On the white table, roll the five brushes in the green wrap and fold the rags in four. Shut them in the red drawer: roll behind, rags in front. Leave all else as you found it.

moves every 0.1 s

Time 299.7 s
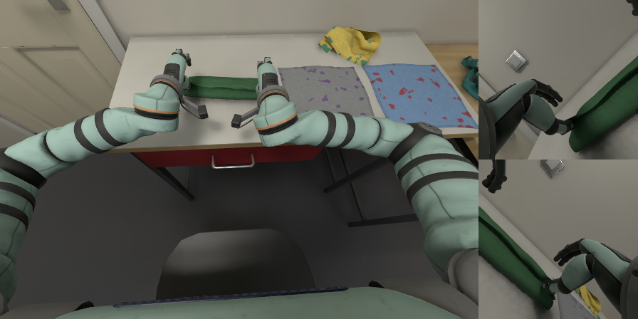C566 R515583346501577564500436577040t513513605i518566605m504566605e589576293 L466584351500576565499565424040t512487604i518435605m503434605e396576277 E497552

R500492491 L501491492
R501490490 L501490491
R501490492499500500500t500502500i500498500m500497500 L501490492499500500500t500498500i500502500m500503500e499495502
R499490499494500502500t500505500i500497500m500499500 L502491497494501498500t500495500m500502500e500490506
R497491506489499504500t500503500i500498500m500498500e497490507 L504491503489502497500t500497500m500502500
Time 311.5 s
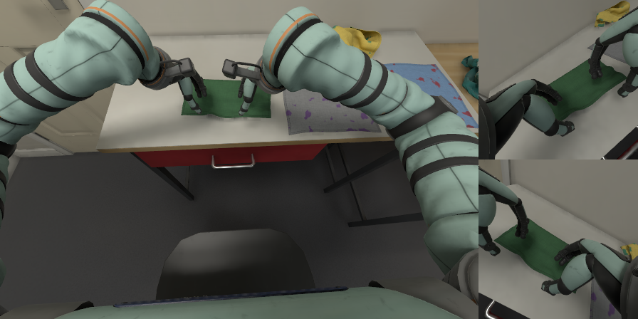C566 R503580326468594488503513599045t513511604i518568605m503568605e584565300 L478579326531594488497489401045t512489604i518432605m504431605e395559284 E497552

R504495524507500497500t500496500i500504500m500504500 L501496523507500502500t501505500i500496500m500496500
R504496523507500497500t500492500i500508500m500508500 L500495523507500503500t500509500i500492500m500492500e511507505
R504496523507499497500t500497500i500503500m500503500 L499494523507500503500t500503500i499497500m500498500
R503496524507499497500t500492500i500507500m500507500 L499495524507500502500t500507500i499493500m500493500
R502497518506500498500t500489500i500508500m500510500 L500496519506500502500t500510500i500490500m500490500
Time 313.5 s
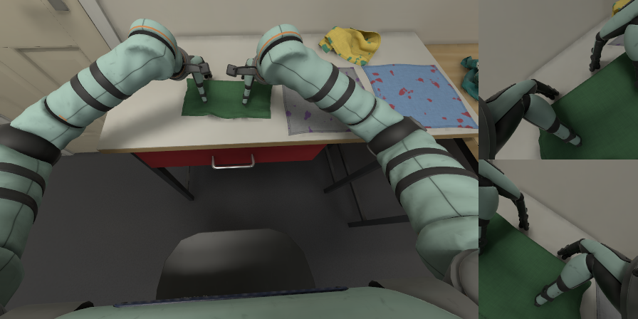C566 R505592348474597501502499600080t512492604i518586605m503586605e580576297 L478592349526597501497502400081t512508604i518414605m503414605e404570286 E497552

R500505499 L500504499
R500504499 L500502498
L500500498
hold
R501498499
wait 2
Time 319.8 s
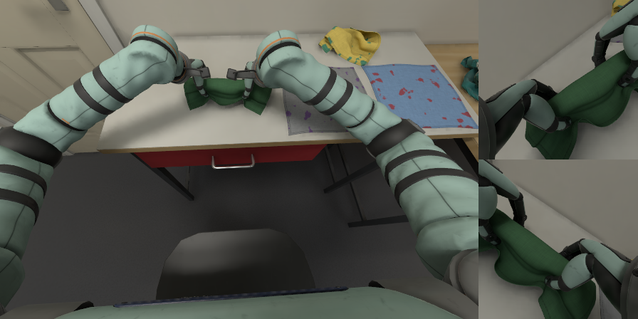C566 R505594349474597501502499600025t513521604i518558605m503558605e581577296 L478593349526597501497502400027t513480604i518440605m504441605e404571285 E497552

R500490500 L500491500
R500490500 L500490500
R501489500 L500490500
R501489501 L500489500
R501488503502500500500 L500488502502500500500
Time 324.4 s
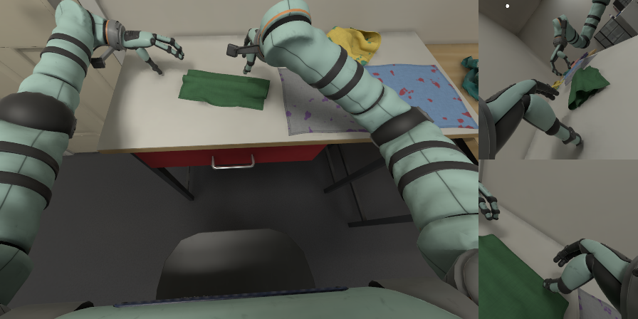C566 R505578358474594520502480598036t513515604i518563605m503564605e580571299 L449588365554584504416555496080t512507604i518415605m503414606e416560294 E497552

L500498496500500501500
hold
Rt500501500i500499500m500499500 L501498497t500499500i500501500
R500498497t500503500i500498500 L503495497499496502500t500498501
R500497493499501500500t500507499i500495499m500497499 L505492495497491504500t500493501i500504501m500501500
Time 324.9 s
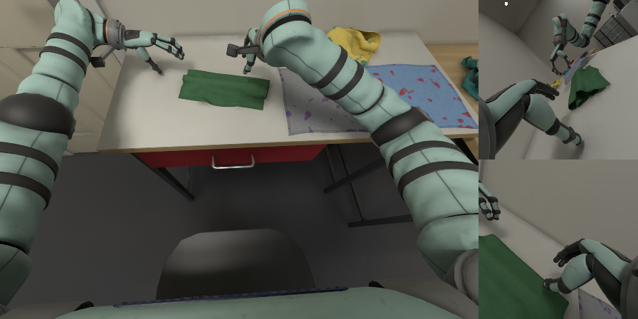C566 R505578357474594520502480598034t513516604i518563605m503563605e580571299 L449587365553585504415553493079t512506604i518415605m503414606e414562293 E497552

R499497491498501500500t500501500i500499500m500499500 L505490493496489505500t500496500i500503500m500502500
R499496491498501500500t500505499i500497499m500497499 L505490493496488505500t500496500i500505500m500505500
R499497491497501500500t500500501i500500501m500498500 L506491494497487505500t500498500i500504500m500509500
R499498491t500502500i500499500m500499500 L507491495497487505500t500496500i500504500m500505500
R499498491498500500500t500505500i500496500m500498500 L507490495496488505500i500505500m500505500
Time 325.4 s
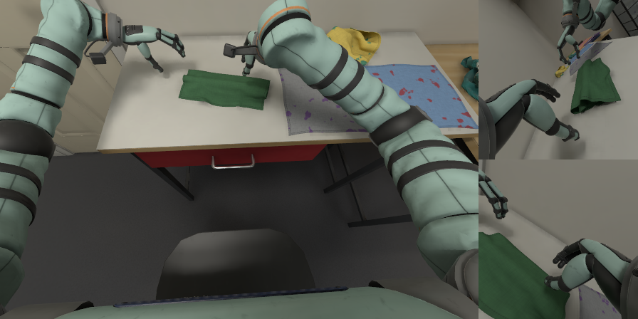C566 R505578353475595517504484599027t513520604i518560605m503560605e579571299 L452583363542590509415542470066t513500605i518422606m503422606e402568285 E497552

R500497491497501500500t500501500i500499500m500500501 L507489495496488504500t500497500i500505500m500505500
R500497492497501500500t500504499i500497499m500499500 L506490495496488505500t500497500i500504500
R500497492498501500500t500499500i500499500m500498500 L506490495496488505500t500496500i500505500m500505500
R499498492498501500500t500500501m500499500 L506491495497488505500t500491500m500505500e495495499
R499498492498500500500t500504500i500498500m500498500 L506491495497488505500t500491500i500505500m500506500
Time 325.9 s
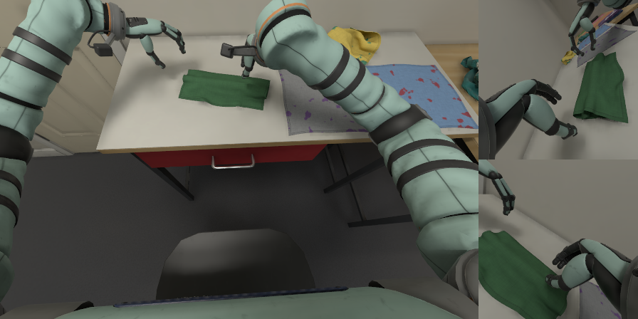C566 R504577349475596513506488599022t513523604i517557605m503559605e578570300 L455579361530595510421531448053t513494605i518429605m503428606e396565283 E497552

R499499492498500500500t500502500i500497500m500495500 L508493492495487504500t500490500i500505500m500505500
R498500492498501500500t500503499i500498500m500498500 L511497487494485502500t500497500i500505500m500506500
R497501492498502500500t500506498i500496499m500497499 L512501484494484500500t500497500i500505500m500505500
R497502492498501500500t500502500i500497500m500496500 L513502483493484499500t500496500i500506500m500506500
R498502492498501500500t500499500i501500500m500499500 L513502484493484499500t500491500i500505500m500506500
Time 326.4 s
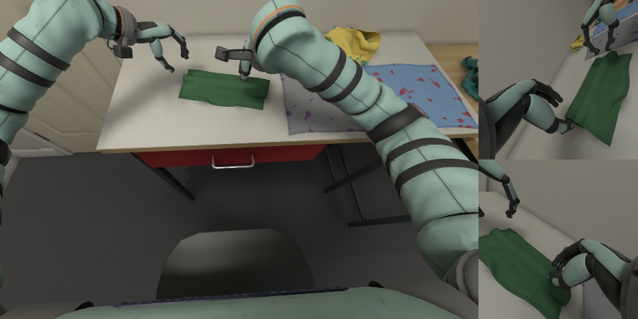C566 R503578345475596510507492599012t513528603i517552604m503554605e577570300 L461578355525597507438522424036t513485605i518436605m503437606e392561280 E497552

R498502492498501501500t500502500i500498500m500498500 L512502485493484499500t500495500i500506500m500506500
R498502492498501501500t500501501i500497501m500496500 L512502485493484499500t500495500i500506500m500506500
R498503492498501500500 L512501485493484499500t500494500i500506500m500506500
R498503492498501500500t500502501i500496500m500496500 L512501484493483499500i500506500m500506500
R497502492498501500500t500501500i500498499m500499500 L512502484494483499500t500494500i500506500m500506500
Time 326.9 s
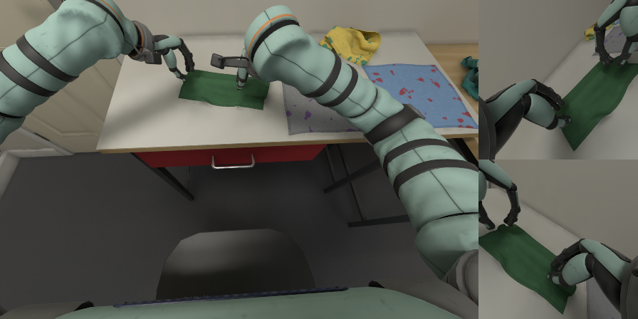C566 R501581341474596507509496599008t513529604i518549606m503550605e576571300 L468580347525597503466511407018t513476605i518445606m503446606e391558280 E497552

R497502492498501500500t500506498i500495498m500498499 L512502484494484499500t500494500i500506500m500506500
R497502492498501500500t500504500i500496500m500495500 L512501484493484499500t500494500i500506500m500506500
R498505493i500497501 L510504488495488499500t500494500i500506500m500506500
R500510496i500498501 L505509493t500493499i500506499m500506499
R501513497t500503500i500497500m500496500 L502512497499499500500i500506499m500504499
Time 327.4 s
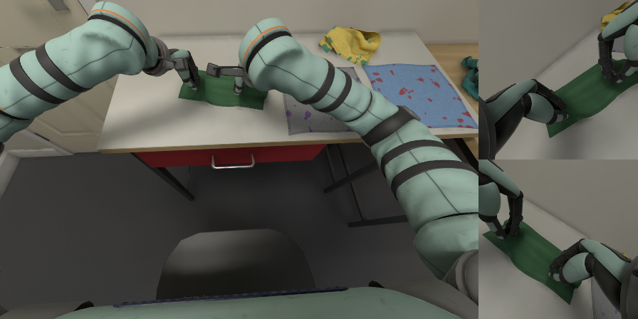C566 R500584338474597504511498599000t513533604i518545606m503545605e575572300 L473583341526597500488503401001t513468605i518454606m503455606e393557283 E497552

R501513498t500503499i500497499m500499500 L500513498t500494498i500504499
R501513498500501500500t500508497i499494498m500497499 L500513498t501491497i499506498m500503499
R501513497t501513495i499491496m501496498 L501513498t501487495i499508497m500504498
R501509498t501513495i499491496 L501511498i499508496
R501505499 L500506499t502488495i500508496
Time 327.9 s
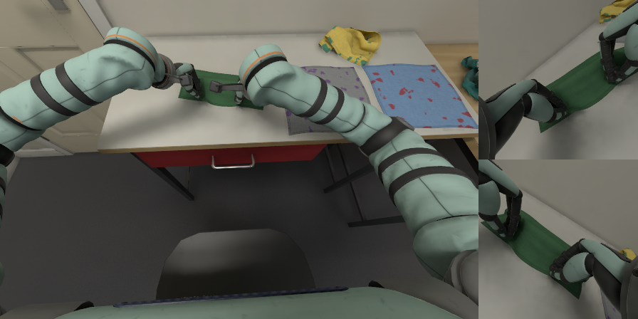C566 R500592338475597504511498599000t512537603i517542605m504542604e577577297 L473591340526597500489503401000t512463604i517457605m503458604e393561281 E497552

R500503499 L500503499
R500502498 L500502499
R500502498 L500502499
R500502499 L501502500i498508497
R500501499 L501501500
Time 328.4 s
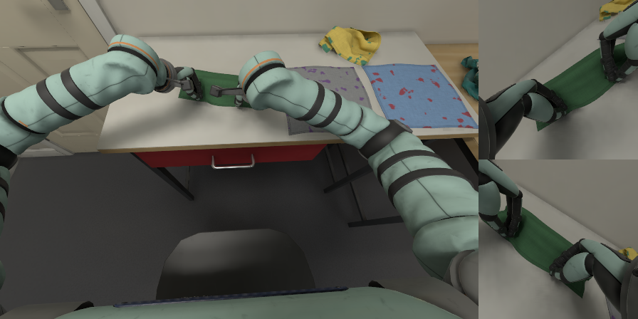C566 R500594337475597504511498599000t512537603i517543605m504542604e577578297 L473593341526597500488503401000t512462603i518457605m503458604e393563281 E497552

R500500499
L500499499
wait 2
R500499497 L500499497
R499500494 L499499494
R499500493 L498499492
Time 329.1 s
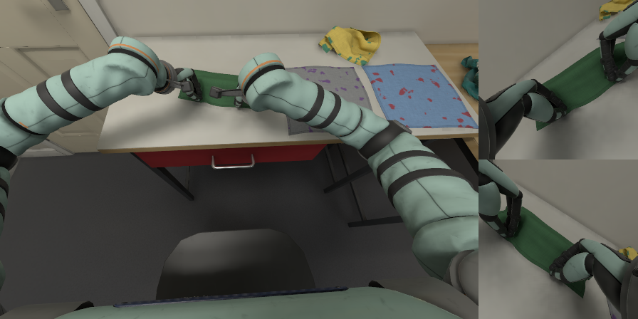C566 R500594337474597505511498599000t512537603i517543605m504541604e576579296 L472594340526597500489503401000t512462603i517456605m503459604e393563280 E497552

R499499493 L498499492
R499499493 L498499492
R499499493 L499499492
R499499493 L499499492
R499499493 L499500492
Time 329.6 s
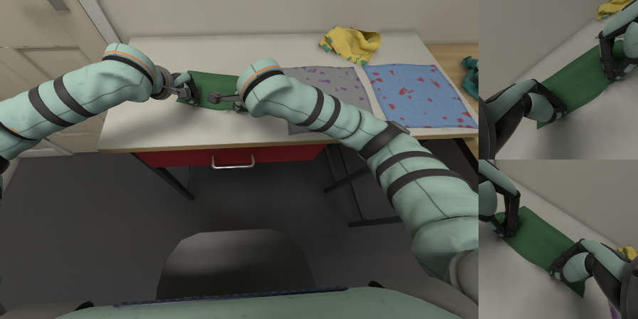C566 R499594334475597505511498599000t512537603i517543605m504541604e576579296 L471594336526597500489503401000t512462603i517456605m503459604e390563278 E497552

R499499492 L499500492
R500499492 L500500492
R500499493 L500499492
R500499494 L500499492
R499499493 L500499492
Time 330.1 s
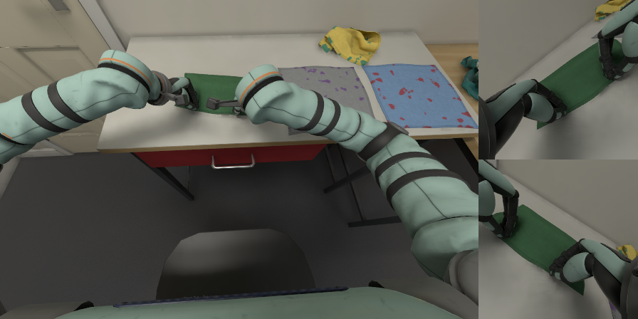C566 R499594330475597505511498599000t512537603i517543605m504541604e576580296 L471594332526597500488503401000t512462603i517456605m503459604e389563277 E497552

R499499492 L500500492
R500499494 L500500494
L500499497
R500499499
hold
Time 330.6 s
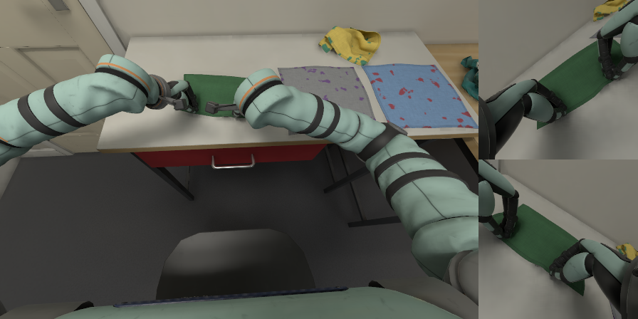C566 R499594328475597504511498599000t512537603i517543605m504541604e576580296 L471594330526597500488503401000t512462603i517456605m503459604e388562276 E497552

hold
R500494499 L500495500
R501487499 L500489500
R502483500 L500483500
R501482499 L501481499
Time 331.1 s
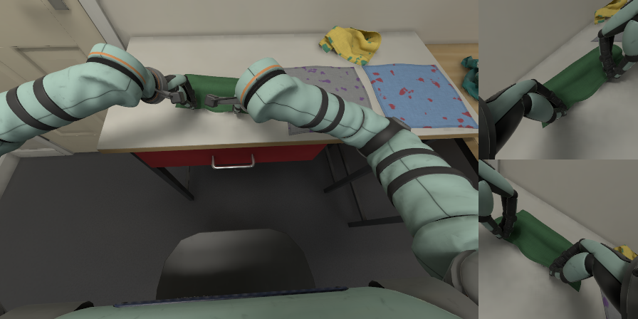C566 R499589328475597504511498599000t512537603i517543605m504541604e576577297 L470589330526597500488503401000t512462603i517456605m503458604e388560277 E497552

R501484505t502508497i500494498m500500499e497495504 L502484505t502493497i500506497m500501499
R503489514t501501499i500500499m500503500 L503488515t501500499i500501499m500497500
R504492521t501494501i500506500m499507501 L505490521500501500500t501507501i500495500m500493501
R503492523t500488501i500511501m499510501 L505491522t501512502i500491501m500492501
R504492522t500492501i500506500m499506501 L505492522t501509501i500494500m500493501
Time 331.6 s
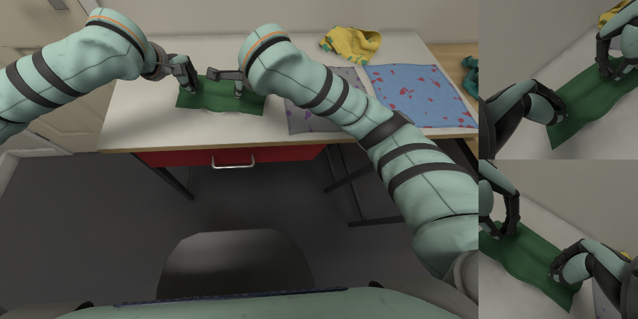C566 R500584338475597504511499599007t513530604i518550606m503550605e575574299 L472583339526597499487502401006t513470604i517450605m503451605e392557281 E497552

R505492520500501500500t500493500i500506500m500506500 L504492523t500508501i500494501m500493501
R505491520t500496500 L505491522501501500500t500504500i500497500
R505490521501501501500t500492500i500508500m500509500 L506490521t500508500i500492500m501491500
R504492515t500487500i500512500m500513500 L505492515t500513500i500488500m501488500
R503495506t500483500i500516500m500516500 L503496506t500517500i500483500m500484500
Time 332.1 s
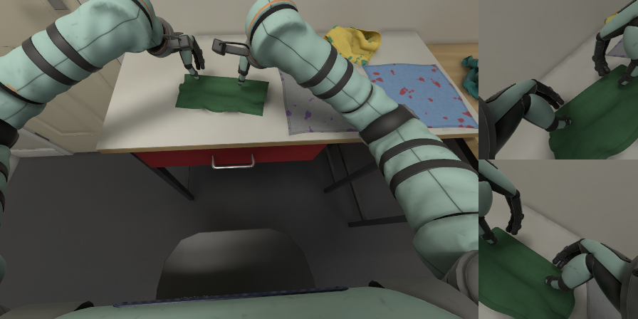C566 R502581348474597504513499599030t512518604i518561605m503562605e574571300 L475580350526597499486503401031t513482605i517439606m504438606e398555287 E497552

R501497500t500481500i500518500m500517500 Lt500518500i500482500m500483500
Rt500481500i500518500m500518500 L500498498t500519500i500482500m500482500
Rt500482499i500516500m500518500 Lt500518499i500485500m500482500
Rt500487499i500509500 Lt500513499
Ri500506499 Li500494499m500493499
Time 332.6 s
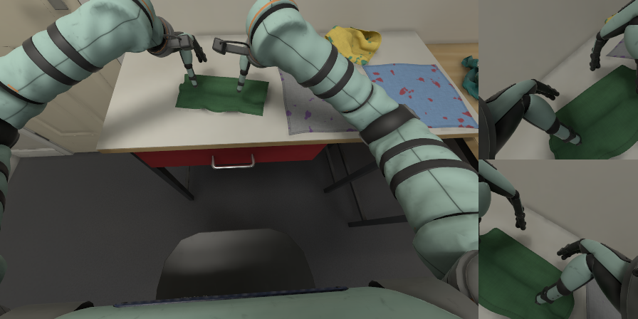C566 R502581348474596505513499599080t512492604i518585606m503586605e574571300 L475580350526597499487503401081t513508604i518415606m503414606e399555287 E497552

Ri500503499
Rt500500501 Lt500501500i500497499
R499502500500500501500t500499500i500502500m500502500 L501502500500500499500m500499500
R498507502500499502500t500501500m500501500 L501507502499499498500i500499500
R498510504500499503500t501499500i500501500m500502500 L501510502499499497500t500501499i500498499m500498500
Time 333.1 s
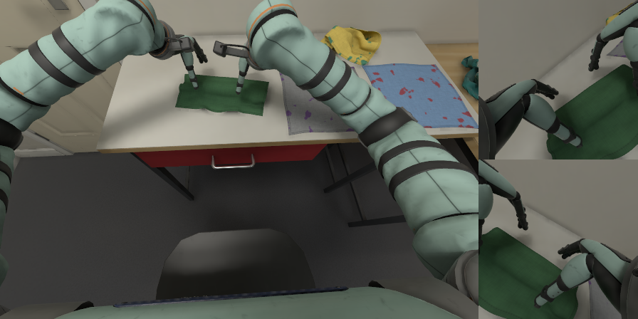C566 R502583349472596504512499599080t512491604i518587605m503588605e574573300 L475582351528596499488502401081t513509604i518412605m503412605e399557287 E497552

R498510504501499504500 L502509502500499497500
R498505502 L502505501500499498500
R500501500 Lt500501500
R501502499t500499500i500501500 L500502499
R501505498 L500506499
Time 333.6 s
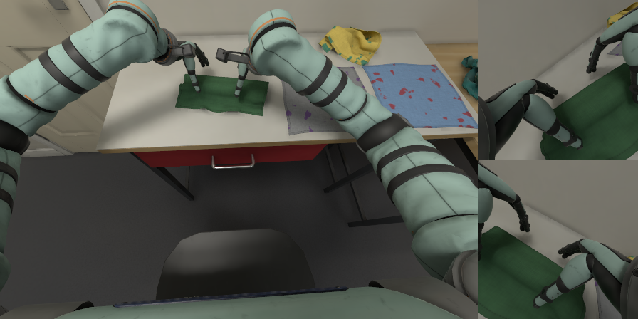C566 R501587351469595505511498599080t513490603i518589604m503589605e575576298 L475586352531595499489502401081t513511603i518410604m503410605e399559286 E497552

R500507498 L500508499
R500508499 L500508499
R500508499 L500508499
R500507498 L501508499
R501507499 L501508499
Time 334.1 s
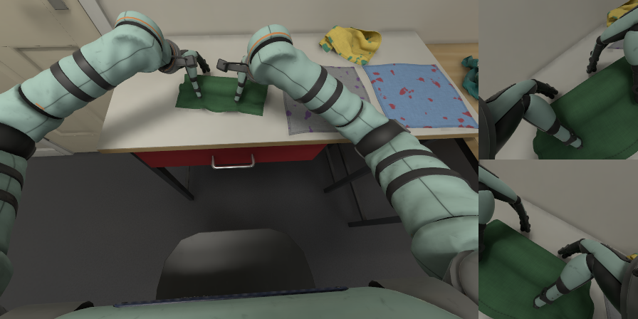C566 R501592350469595505511499599080t513489603i518588605m503589605e575578297 L475591352531595499489502401081t513511603i518410604m503410605e399562285 E497552

R501507499 L501507499
R501505499 L501505499
hold
hold
R500498499
hold
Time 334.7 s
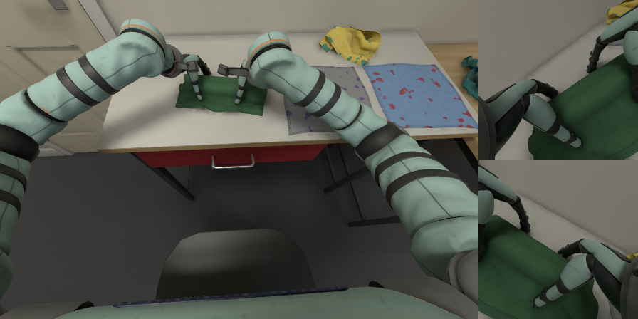C566 R501594350469595505511499599080t513489603i518588605m503589605e576580296 L475593352531595499489502401081t513511603i518410604m503410605e399564285 E497552

hold
hold
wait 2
Rt500502501i500499501m500498500 Lt500498501i500503501m500503500
hold
Rt500504501m500499500 Lt500496501i500505501m500502500
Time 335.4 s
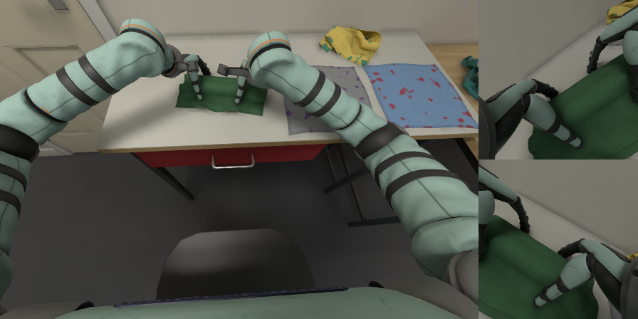C566 R501594350469595505511499599080t513490604i518587605m503588605e576580296 L475593352531595499489502401081t513510604i518412604m503412605e399564285 E497552

Rt500502501i500498501 Lt500498500i500505501m500501500
Rt500506501i500495501m500498500 Lt500494501i500506501m500503500
Rt499502500i500498500m500497500 Lt500500501i500500501m500502500
Rt499503501i500497501m500498500 Lt500499500i500501500
Rt499498500i500502500m500498500 Lt500495502i500505501m500502501
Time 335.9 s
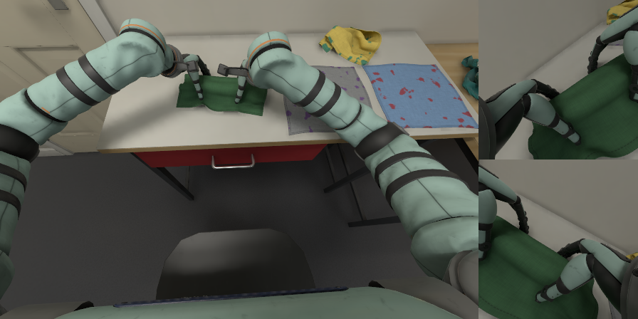C566 R501594350469595505511499599077t513495605i518584606m503586605e576580296 L475593352531595499489502401079t513506604i518416606m503415605e399564285 E497552

Rm500499500 Lt500490503i500510501m500504501
Lt500489503i500507500
Rt500502501i500501500 Li500503499
Rt500507501i500497500m500498500 Li500501499m500502500
Rt500512502i499494501m500496500 Lt500495501i500501499
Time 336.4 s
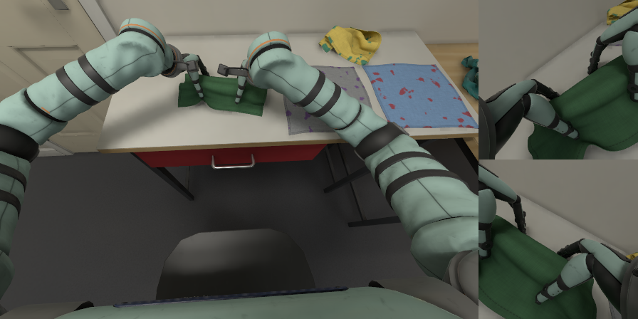C566 R501594351469595505511499599076t512496605i518584606m503584605e576580296 L475593352531595499489503401066t513500606i517425608m504418606e399564285 E497552

Rt500511502i500494501 Lt500496501i500500499
Rt500508501m500497500 Li500499499
Rt501506501i500499500 Lt500495501i500501499
Lt500494501i500501499
Rt500503500m500499500 Li500500499
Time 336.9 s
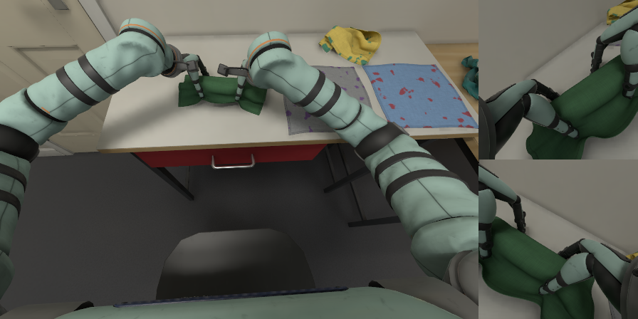C566 R501594351469595505511499599060t513505607i517576608m503580605e576580296 L475593352531595499489503401064t513499606i517427608m504419606e399564285 E497552

Rt500504500i500501500 Li500500499
Li500500499
Rm500499500 Li500500499
Ri500499500 Li500500499
Li500501499
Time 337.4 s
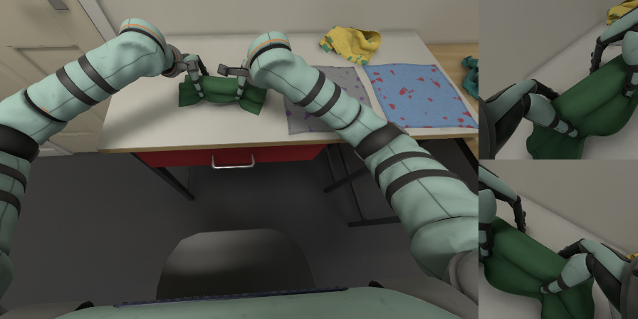C566 R501594350469595505511499599059t513507607i518578607m503580605e576580296 L475593352531595499489503401063t513498606i517426608m504419606e399564285 E497552

Rm500499500 Li500501499
Ri500498500 Li500501499
Rt500504499 Li500500499
Rm500499500 Li500501499
Ri500497500m500498500 Li500501499
Rt500504500i500496500m500497500 Li500501499
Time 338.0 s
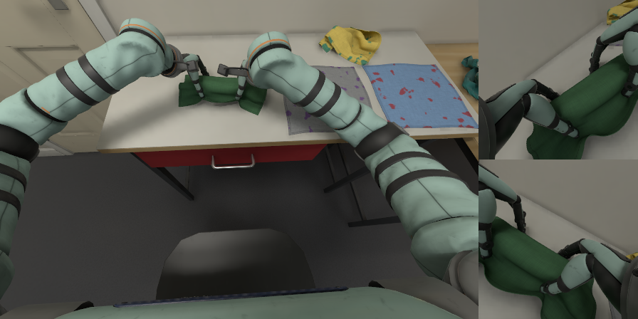C566 R501594350469595505511499599058t513508606i518577607m503579605e576580296 L475593352531595499489503401064t513499606i517426608m504419606e399564285 E497552

Rt500505500i500495500m500496500 Li500501499
Rt500506499 Li500501499
Li500501499
Ri500495500m500497500 Li500501499
Rt500508499i500494499m500495499 Li500501499
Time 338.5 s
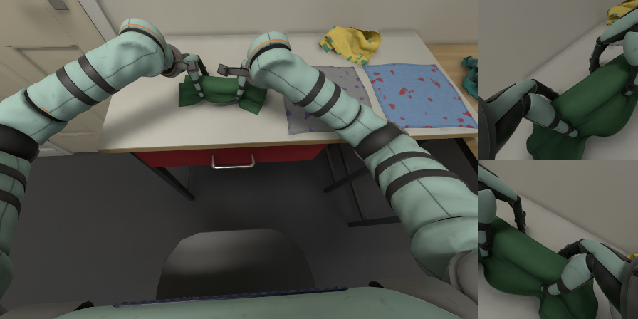C566 R501594350469595505511499599056t513508605i518576607m503577605e576580296 L475593352531595499489503401064t513499606i517426608m504419606e399564285 E497552

Ri500493499 Li500501499
Rt500510499i500493499m500495500 Li500501499
Rt500511499i499492500m500494500 Li500501499
Rt500512499i499491500 Li500501499
Rm500494500 Li500501499
Li500501499
Li500501499
Li500501499
Li500501499
Li500501499
Li500501499
Li500501499
Li500501499
Li500501499
Li500501499
Rt500514499i500491500 Lt500493501i500502499m500501500
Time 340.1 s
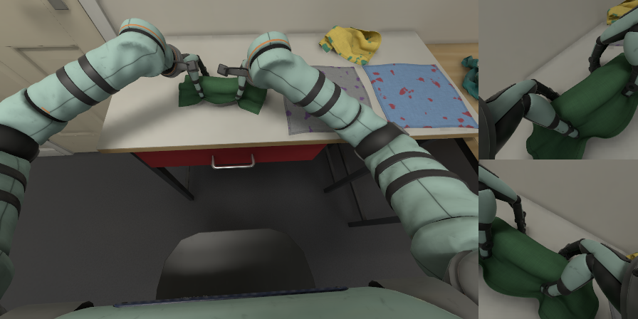C566 R501594351469595505511498599054t513507605i518574606m503573605e576580296 L475593352531595499489503401064t513499606i517426608m504419606e399564285 E497552

Rt501519498i500487499m500493499 Lt500488501i500505499m500503500
R500498499m500492499 L501498499t500487501i500506499
R500497499t501520497i499486499 L501497499
R499497499m501493499 Lt500488500i500509499m500503500
Rt501521497i499486499m501493499 L500497499t501488500m500503500
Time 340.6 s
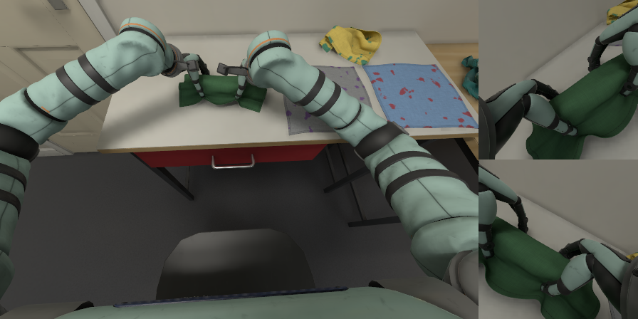C566 R501593351469595505511499599045t513512604i517571605m503568605e575579296 L476593352530595499489502401058t513494607i518425607m504422606e399564285 E497552

Rt501519497i500485499m500494500 Lt500489499i500509499
Rt501514497i500489498m500492499 Lt500492498i500506499m500504499
R501498499t500510497i500490498m500492499 Lt500492497i500507498m500507499
Rt500509498i500492498m500492499 Lt501487496i500513498m500513499
Rt500507498i500493499m500494500 Lt500492497m500513499
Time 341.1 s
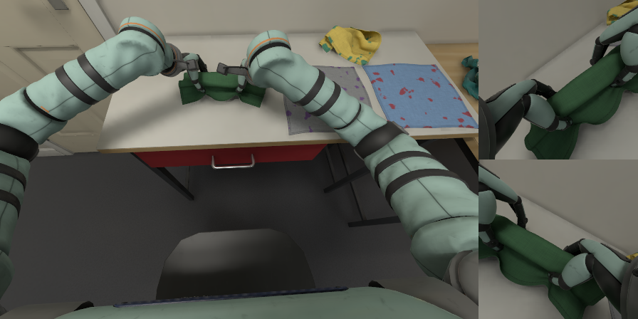C566 R501593351469595505511499599013t514531601i517556604m504557604e575579296 L476592352531595499489502401032t514479604i518439605m504430605e399564285 E497552

Rt500508498i500492499 Lt500498499i500507500m500509500
Rm500496499 Lt499499500i500505500m500506500
Rt500502501i500497500m500497500 Lt500499500m500504500
Rt499501501 Lt500497500i500504499m500504500
Rt500502500m500497500 Lt500496499i500505499m500503500
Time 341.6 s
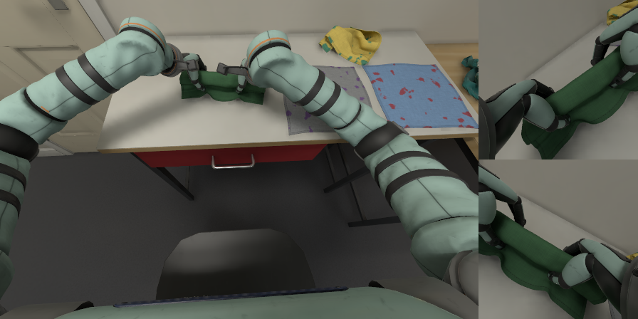C566 R501593351469595505511499599012t514530603i517554604m504555605e575579296 L475593352531595499489502401020t514476603i518445605m504442605e399564285 E497552

Rt500505499i500496499m500496499 Lt500496499i500506499m500503500
Rt500506498i500496499 Lt500496499
Ri500495499 Li500506499m500502500
Rt500507498 Lt500496500m500502500
hold
